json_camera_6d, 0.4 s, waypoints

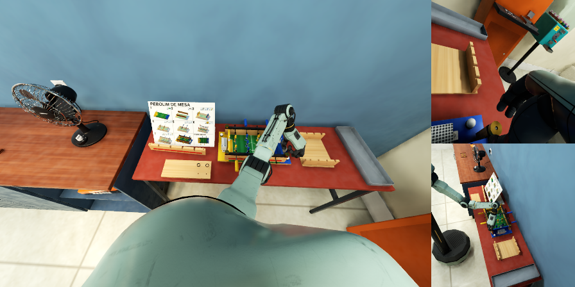R 431 40 837, 0 59 80, 73 55 -41, 42, tips 20 26 148, 30 87 150, 8 87 149, -13 49 80. Base. Head -23 54. Camera 831, 0 -59 -80
{"arm": {"position": [0.431, 0.040, 0.837], "rotation": [0.686, -0.586, 0.431, 0.727, 0.552, -0.408], "gripper": 0.042, "thumb": [0.020, 0.026, 0.148], "index": [0.030, 0.087, 0.150], "middle": [0.008, 0.087, 0.149], "ring": [-0.013, 0.049, 0.080]}, "base": [0.000, 0.000, 0.000], "head": [-0.394, 0.935]}

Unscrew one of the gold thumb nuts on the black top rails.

{"arm": {"position": [0.428, 0.058, 0.853], "rotation": [0.686, -0.586, 0.431, 0.727, 0.552, -0.408], "gripper": 0.042, "thumb": [0.020, 0.027, 0.148], "index": [0.030, 0.087, 0.150], "middle": [0.008, 0.086, 0.149], "ring": [-0.013, 0.048, 0.079]}, "base": [0.000, 0.000, 0.000], "head": [-0.394, 0.935]}
